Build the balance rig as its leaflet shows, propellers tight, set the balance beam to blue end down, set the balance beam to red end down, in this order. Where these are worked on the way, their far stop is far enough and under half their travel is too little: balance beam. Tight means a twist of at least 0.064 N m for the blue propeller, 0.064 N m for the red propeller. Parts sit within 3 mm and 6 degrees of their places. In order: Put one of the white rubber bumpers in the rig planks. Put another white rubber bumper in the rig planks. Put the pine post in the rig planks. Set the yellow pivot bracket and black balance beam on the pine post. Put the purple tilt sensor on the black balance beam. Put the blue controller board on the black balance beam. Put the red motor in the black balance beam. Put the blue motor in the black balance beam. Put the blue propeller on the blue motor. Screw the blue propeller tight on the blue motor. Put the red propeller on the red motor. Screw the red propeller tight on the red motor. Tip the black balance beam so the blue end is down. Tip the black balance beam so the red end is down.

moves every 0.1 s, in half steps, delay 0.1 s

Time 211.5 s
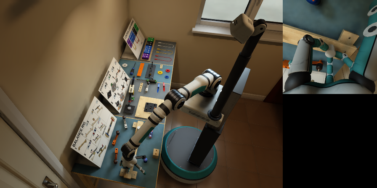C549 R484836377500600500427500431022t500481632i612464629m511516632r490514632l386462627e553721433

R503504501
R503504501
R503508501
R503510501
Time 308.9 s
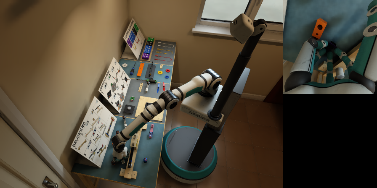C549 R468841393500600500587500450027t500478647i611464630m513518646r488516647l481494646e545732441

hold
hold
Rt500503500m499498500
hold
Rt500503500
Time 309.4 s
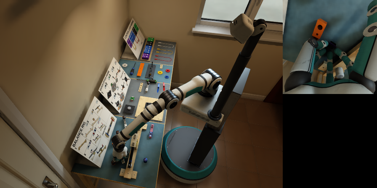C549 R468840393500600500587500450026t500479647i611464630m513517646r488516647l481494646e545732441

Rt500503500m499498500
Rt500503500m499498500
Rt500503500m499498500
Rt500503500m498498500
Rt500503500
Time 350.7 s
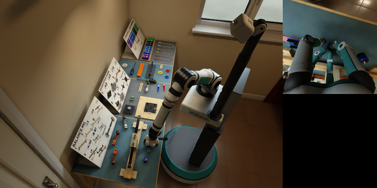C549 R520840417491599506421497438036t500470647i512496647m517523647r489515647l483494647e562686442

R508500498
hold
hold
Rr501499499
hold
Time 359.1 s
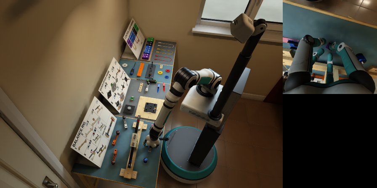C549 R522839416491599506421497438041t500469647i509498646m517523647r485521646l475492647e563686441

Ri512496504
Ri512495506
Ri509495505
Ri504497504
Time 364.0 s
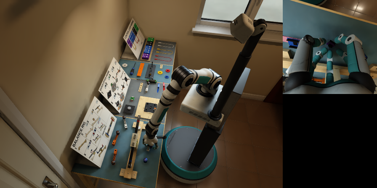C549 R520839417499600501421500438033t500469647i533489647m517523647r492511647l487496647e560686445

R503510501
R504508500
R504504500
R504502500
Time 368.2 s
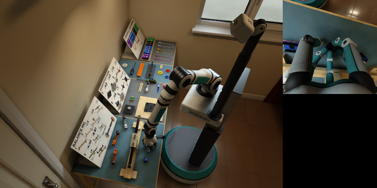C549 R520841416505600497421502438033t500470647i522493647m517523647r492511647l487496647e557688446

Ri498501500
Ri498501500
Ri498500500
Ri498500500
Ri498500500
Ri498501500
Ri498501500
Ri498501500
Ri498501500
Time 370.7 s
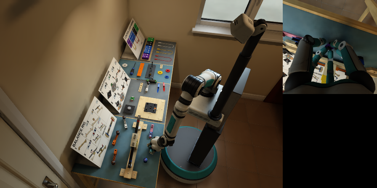C549 R524839415463589525424487436032t500470647i516494649m517523647r494512646l487494647e571689430

R504498498506500512500
R504498498505500511500
hold
R503498501
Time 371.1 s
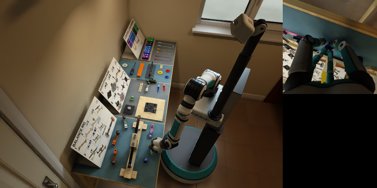C549 R524839414456585529425483435032t500470647i516494649m517523647r494512646l487494647e574691426

hold
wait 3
R500500504
hold
hold
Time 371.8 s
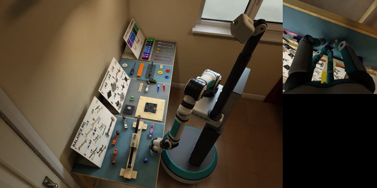C549 R524839414456585529425483435032t500470647i516494649m517523647r494512646l487494647e574691426

hold
R503498501504502503500
R504498500505500506500
R504498498505500509500
R504498500505500511500
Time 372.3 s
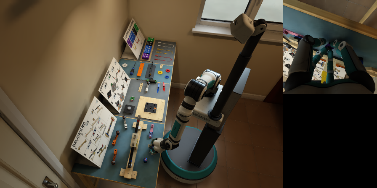C549 R525839414454583531426483435032t500470647i516494649m517523647r494512646l487494647e575692425

R504498500507500510500
R505500497507500510500
R506500499507500510500
R504498500505500511500
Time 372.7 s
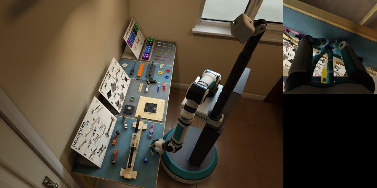C549 R525839414448578535427481435032t500470647i516494649m517523647r494512646l487494647e577695422

R504500500505500511500
R504500500506500508500
R502500499505500506500
R501500502503500505500
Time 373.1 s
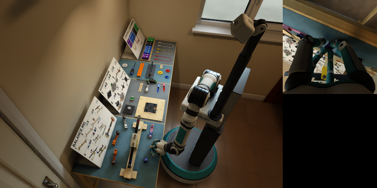C549 R526839413443572539428479434032t500470647i516494649m517523647r494512646l487494647e579698419

R501500502502500504500
Ri496502498r496499501l499503500
Rr496498501l498504500
Ri498501499
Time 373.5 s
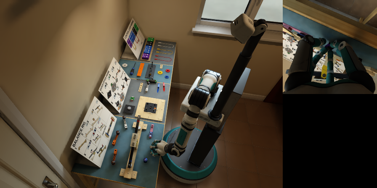C549 R526839413441570540429478433032t500470647i514495648m517523647r493512646l487494647e580699417

Rr500500501l499500500
Rl501499500
Rr500503500l498498500
hold
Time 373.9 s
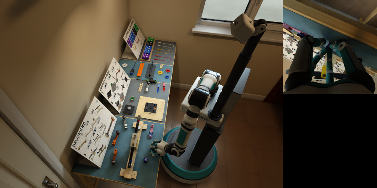C549 R526839413441570540429478433033t500470647i512496647m517523647r491511647l486496647e580699417

hold
Rr499502500l498499500
Rr499502500l498499500
Rr498502500l498499500
Rl498499500
Rr498502500l498499500
Rr499502500l498499500
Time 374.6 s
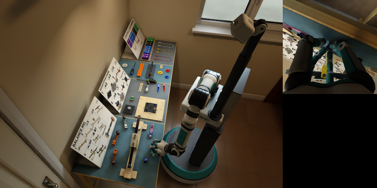C549 R526839413441570540429478433036t500470647i512496647m517523647r488516647l481494647e580699417

Rr499502500l498499500
Rr499502500l498499500
Rr499502500l498499500
Rr499502500l498499500
Rr496505500l494498500
R504498500
R508498498r497504500
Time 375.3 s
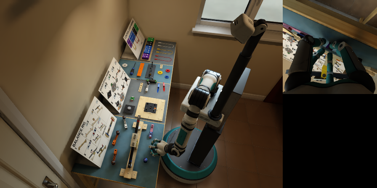C549 R526839413441570540429478433040t500470647i512496647m517523647r486520647l476492647e580699417

R511498495
R512498494
R514498493
R514496493
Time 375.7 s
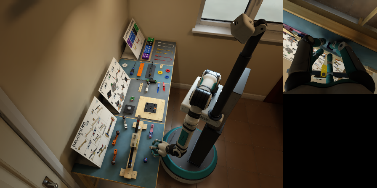C549 R528839411441570540429478433042t500470647i512496647m517523647r483523647l473491647e582699417

R512494492
R511492495
R510490497
R506488499
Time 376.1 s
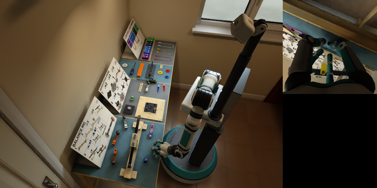C549 R531838410441570540429478433043t500469647i512496647m517523647r483523647l473491647e584698416

R502484504
R500486504
R499492503
hold
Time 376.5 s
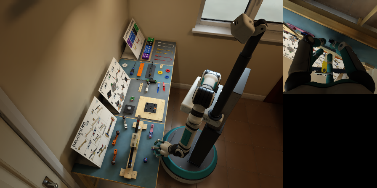C549 R531835410441570540429478433043t500469647i512496647m517523647r483523647l473491647e585696417

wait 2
R500498504498500496500
R497496504494502492500
R494494505489502488500
R493494504486502482500
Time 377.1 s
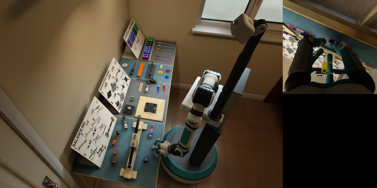C549 R531835410443572539428479434043t500469647i512496647m517523647r483523647l473491647e584694418

R492494506486504478500
R492494506486504476500
R490496507484502477500
R491500509481500476500
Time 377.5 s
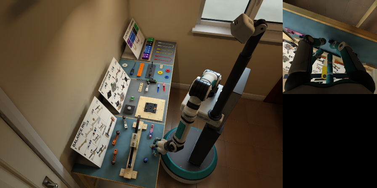C549 R530834410456584532423484438043t500470647i512496647m517523647r483523647l473491647e579688424

R491500509483500475500
R491500509484500477500
R490500507482500478500
R491502509484500477500
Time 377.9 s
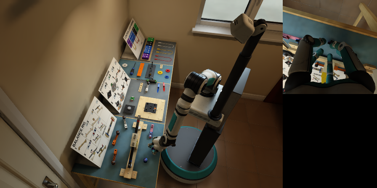C549 R528835411472594521421490440043t500470647i512496647m517523647r483523647l473491647e574684432

R489500510484500477500
R489498510484500477500
R492500506485500479500
R497504504486500482500
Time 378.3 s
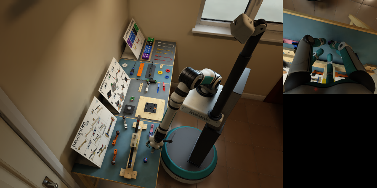C549 R526836413489599508420496441043t500470647i512496647m517523647r483523647l473491647e567682439

R499504503491500487500
R501502502494500492500
R503500501495500496500
R503500501
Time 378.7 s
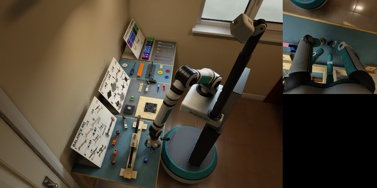C549 R526837413499600501419500441043t500470647i512496647m517523647r483523647l473491647e564684443

hold
hold
R499500503499500498500
R497502504498500496500
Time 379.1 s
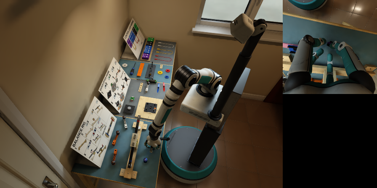C549 R526837413500600500419500441043t500470647i512496647m517523647r483523647l473491647e563684443

R496504505496500497500
R497504504496500497500
R503504501497498495500
R504504498497498495500
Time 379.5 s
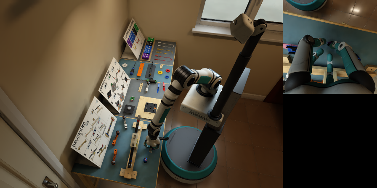C549 R525838413503600498419501441043t500470647i512496647m517523647r483523647l473491647e562685444

R504504498495500496500
R506502499495500496500
R506502499495500496500
R506502499
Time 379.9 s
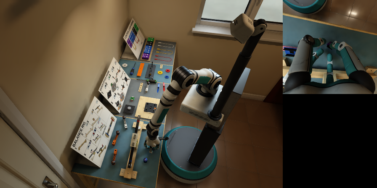C549 R526839413507600495420503440043t500470647i512496647m517523647r483523647l473491647e560686444

R504502500498500496500
R504502500497500495500
hold
Ri499500500
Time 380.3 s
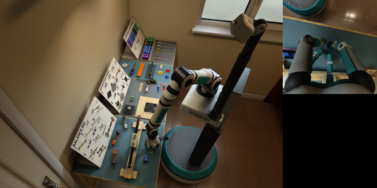C549 R526840412510599493420504440043t500470647i512496647m517523647r483523647l473491647e559687444

hold
Ri499500499
Ri500499500r504494501l507503501
Ri495501500
Ri493502499r504494501l507502501
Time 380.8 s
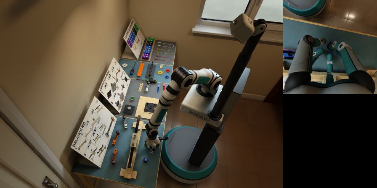C549 R527840412510599493420504441042t500470647i510497646m517523647r484522647l474491647e559687445

Rr504494500l507502500
Ri493502498r504494500l507502500
Ri497501500r504494500l507502500
Ri501500502r505494499l507502499
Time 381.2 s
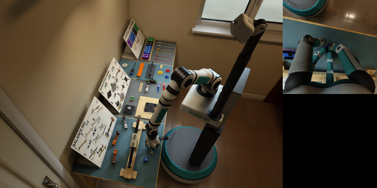C549 R526840412510599493420504440036t500470647i504498645m517523647r489515648l482494648e559687445

Ri506499503r505494499l507502499
Ri508499502r505495499l507503499
Rr505495499l507503499
Ri507499501r506493497l508503497
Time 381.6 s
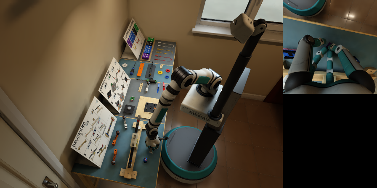C549 R526840412510599493420504441033t500470647i506498647m517523647r492511649l487496649e559687445

Ri507498501l512504494
Ri504498500l505502497
Ri501499500l501502498
R503498501i496500500l499501499
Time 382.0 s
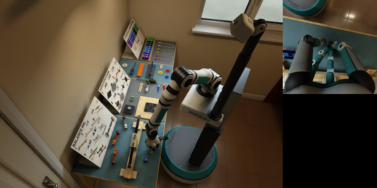C549 R526840412510599493420504441030t500470647i512497647m517523647r497509648l493496647e559687445

R503494501i493501499
R503492501i493501499
R503490501i493501499
R502490499i492502498
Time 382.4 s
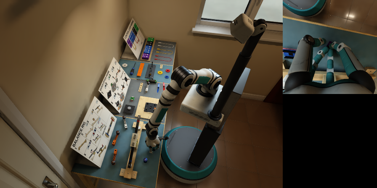C549 R526839412510599493420504441029t500470647i510496648m517523647r496508648l491495647e560687445

Ri491504496
R501496502i491505494
Ri496505496
Ri500504498l505504498
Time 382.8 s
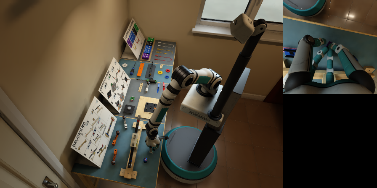C549 R526838412510599493420504440030t500470647i507497648m517523647r495508649l490496648e560686445

Rt500483500i502503499m505507500l508505496
Rt500473504i502502499m510514504l504502498
Rt500473503i500501498m510514504l502501499
Rt500473500i497500497m510514503l500501499
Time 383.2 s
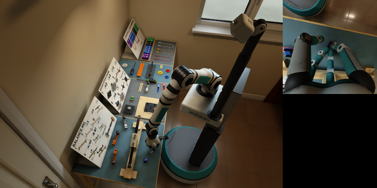C549 R526838412510599493420504440044t500456648i511499648m521528647r497509648l492497647e560686445

Rt500473496i493499496m510514501
Rt500473494i490499496m510514500l500501499
Rt500473492i491499498m510514500
Rt500476490m510514498
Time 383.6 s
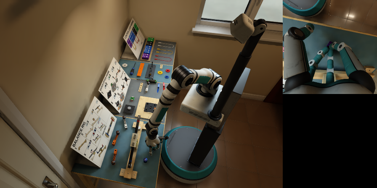C549 R526838412510599493420504440080t500421647i509497646m533546651r496508648l491496647e560686445

Rt500481491i493501498m510514497
Rt500487493i494503498m510514496l503502499
Rt500492496i494505497m510514495l505503498
Rt500493497i495506496m510514494l508505497
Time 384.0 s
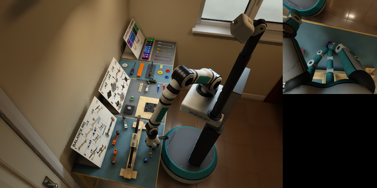C549 R526838412510599493420504440110t500396637i507496647m545562648r495508648l489496648e560686445

Rt500493497i498506497m510514494l505503498
Rt500493497i502504498m510513493l503501498
Rt500493496i502502499m510513492
R502498499
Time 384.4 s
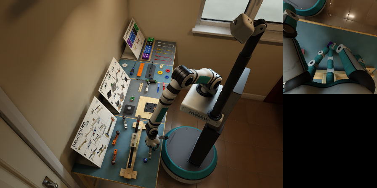C549 R526838412510599493420504440130t500388633i509499647m557578642r496509649l491497648e560686445

Rt500491492i496497499m507510492
R503498501t500492492i493496498m506508493
Ri490496497m505507494
Rt500497497i489498496m503505496
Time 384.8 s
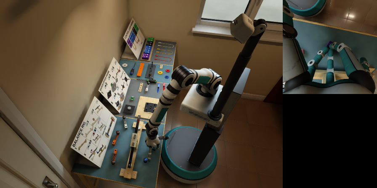C549 R526838412510599493420504440145t500378626i509496647m566590633r497508648l491496647e560686445

Ri490501496l502502499
Ri491505495
Ri494508495l506504497
Ri499509497l509505495
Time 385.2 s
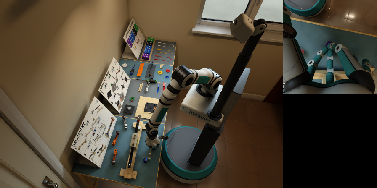C549 R526838412510599493420504440150t500376623i505494647m568594630r496507648l489496648e560686445

Ri503509498l512506494
Ri504508499l508503496
Ri503506498l502500499
Ri498500498l499500500
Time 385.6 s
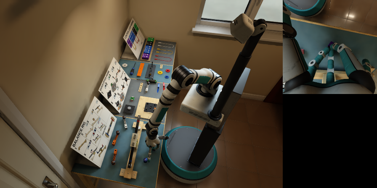C549 R526838412510599493420504440151t500376623i511502647m568594630r497510648l494498646e560686445

Ri497495500l498500500
Ri497494501l499501500
hold
Ri498498500
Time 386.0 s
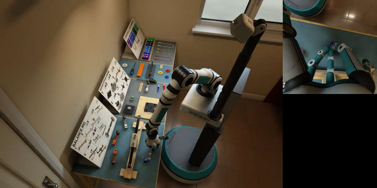C549 R526838412510599493420504441151t500376623i509500646m568594630r497508648l493496646e560686445

hold
hold
Rl500502500
hold
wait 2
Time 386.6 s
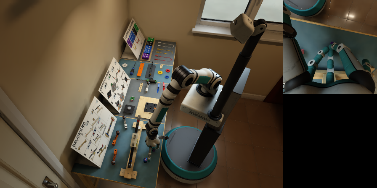C549 R526838412510599493420504440150t500376623i508498647m568594630r497508648l492496647e560686445

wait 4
R503484501
R503472501
R504468500
R504472500
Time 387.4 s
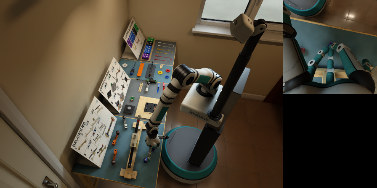C549 R526835412510599493420504441150t500376623i508498647m568594630r497508648l492496647e561683446

R500482500
R501494502
hold
hold
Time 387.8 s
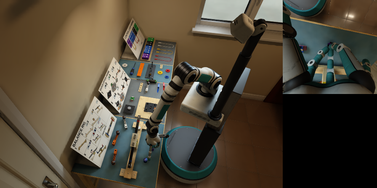C549 R527831412510599493420504440150t500376623i508498647m568594630r497508648l492496647e563681447

Rt500527518i550484509m477467515r480524504l450486508
Rt500546523i598468488m475466517r457555500l402470488
Rt500539519i595469481m482475512r462550499
Rt500519507i556482480m495494504r473536496l441481478
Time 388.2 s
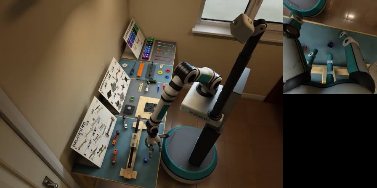C549 R527831412510599493420504440132t500408643i569478653m549567644r473538653l431477654e563681447

Rt500501502i521493487m503504502r486520496
Rt500493501i512496490m504506501r489515497l490497493
Rt500496501m505506500r493509499l492497493
Rt500498501r495507499
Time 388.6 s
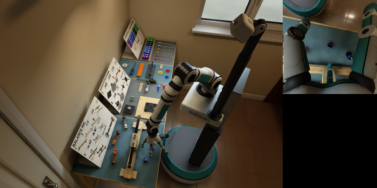C549 R527831412510599493420504440156t500413647i609465633m551570647r451568648l392465633e563681447

Rt500497499
Rt500499499m499499500r499501499
R501498502500504500500t500507499m497496500r502497499
R500498500501508502500t500512500m495494500r504494499
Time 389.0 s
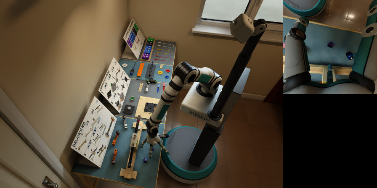C549 R527831412510599493420504441158t500411646i613464629m552572647r448572647l388463630e563681447

R500498500502512504500t500512500m494492500r506492500
R500498500504516503500t500509500m494492500r506492500
R501498502504520503500t500506500m494491500r506491500
R500498500504522503500t500504500m494491500r506491500
